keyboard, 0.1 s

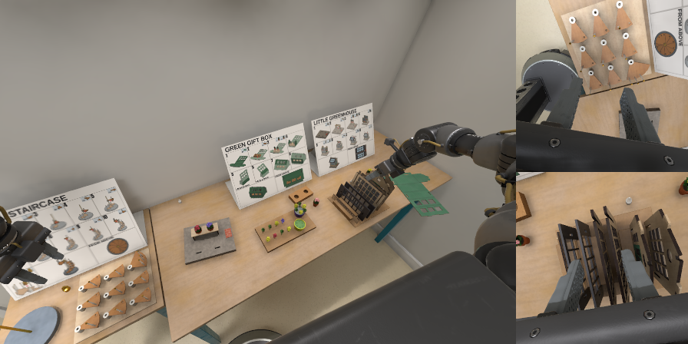R 487 617 580, -22 93 31, 89 5 46, 44. L -501 501 171, 0 100 0, 4 0 100, 44. Base. Head -20 46. Camera 795, 0 72 70, 100 0 0

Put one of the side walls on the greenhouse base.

-
